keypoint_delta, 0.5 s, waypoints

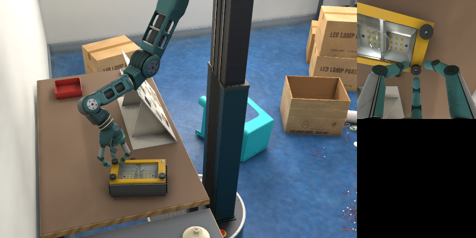R -237 1019 1157, 0 100 1, -96 0 26, 40, tips 0 -28 153, 24 14 153, -25 14 152. Base. Camera 1117, 0 58 81, 100 0 0

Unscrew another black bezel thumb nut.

R501503501496500480502499515i500500500m500500500 B500500500
